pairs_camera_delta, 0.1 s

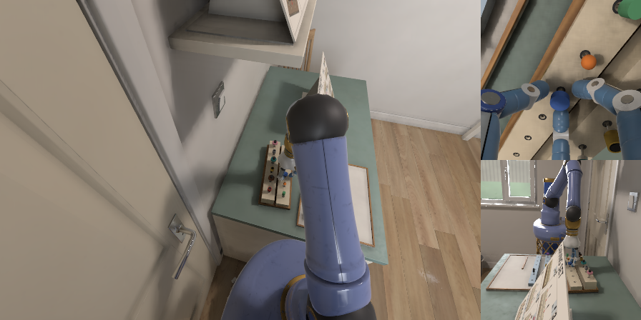R 191 59 858, 2 58 82, -98 -15 13, 28, tips 0 -22 147, 19 11 147, -19 11 147. Base. Camera 781, 0 -60 -80

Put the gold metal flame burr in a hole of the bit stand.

position x=+0 y=-1 z=-1 grip=+1 thumb thumb_x=+0 thumb_y=+0 thumb_z=+0 index index_x=+0 index_y=+0 index_z=+0 middle middle_x=+0 middle_y=+0 middle_z=+0 | base forward=+0 left=+0 turn_left=+0.0
